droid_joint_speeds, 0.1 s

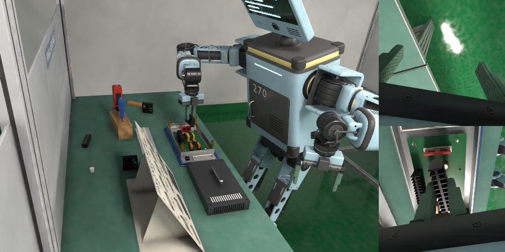R joints 93 55 -89 128 82 -88 -14, 350 -223 131, -1 0 -100, -100 6 1, 17. L joints 109 102 -96 133 89 -91 79, 262 451 184, 1 1 -100, -74 68 0, 110. Torso joints 499. Base. Camera 1048 971 806, -45 -76 -46, -88 48 6

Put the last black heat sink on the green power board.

[-0.29, -0.39, -0.15, 0.21, -0.41, 0.03, 1.12, 1.00, 0.00, 0.00, 0.00, 0.00, 0.00, 0.00, 0.00, 0.00, 0.000, 0.000, 0.000, 0.00]
